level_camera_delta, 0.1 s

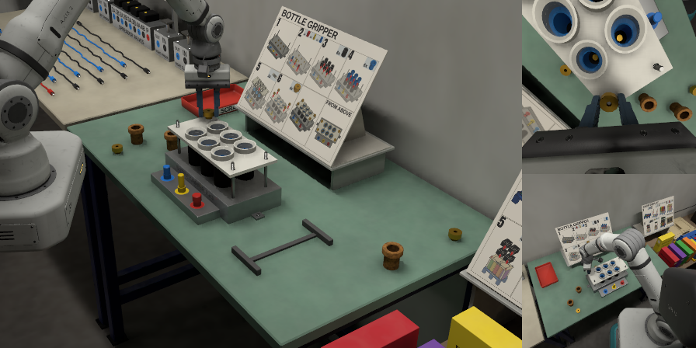R -130 767 1655, 0 100 0, -100 0 -5, 28. Base. Camera 1731, 0 50 87, 100 -1 0

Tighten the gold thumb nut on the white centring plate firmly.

R499500500500550500472 B500500500
